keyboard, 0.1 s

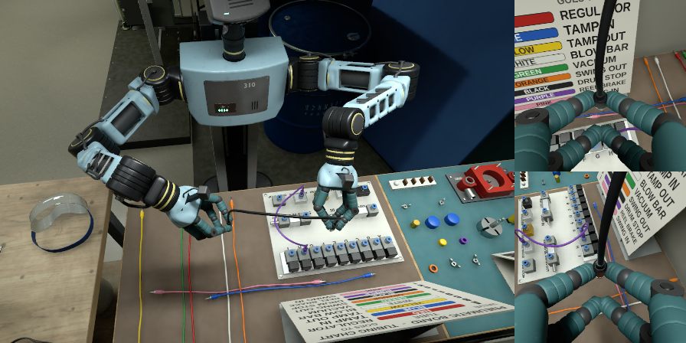R -64 624 291, 70 71 -7, -11 0 -99, 5, tips 18 -11 129, 19 10 131, -19 6 130, -19 -4 130. L 187 623 302, -4 73 -68, -100 0 5, 5, tips 19 11 130, 19 -10 130, -19 -4 130, -19 6 130. Base. Camera 1786, 2 82 57, 100 -3 0

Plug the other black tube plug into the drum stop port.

R> a1 s1 x5 L> s1 x5 B -2 1 0.0
